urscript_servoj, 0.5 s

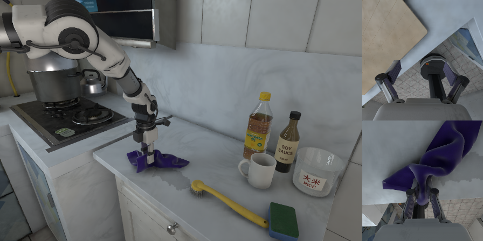R joints 117 67 71 -43 -38 20, 392 -718 36, 0 0 -100, -74 -67 0, 15. L joints 117 0 68 0 -49 0, 680 247 188, 0 0 -100, 0 -100 0, 96. Torso joints 712. Camera -262 -792 497, 90 -7 -42, -7 -100 1
servoj([2.0481, 1.1758, 1.2413, -0.7541, -0.6657, 0.3404]) # right
rq_move(215) # right
servoj([2.0361, 0.0019, 1.1790, -0.0006, -0.8546, -0.0014]) # left
rq_move(0) # left
set_torso([0.712])

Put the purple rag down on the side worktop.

servoj([2.1538, 1.1854, 1.2435, -0.8710, -0.6965, 0.4141]) # right
rq_move(233) # right
servoj([2.0352, 0.0023, 1.1784, -0.0006, -0.8539, -0.0018]) # left
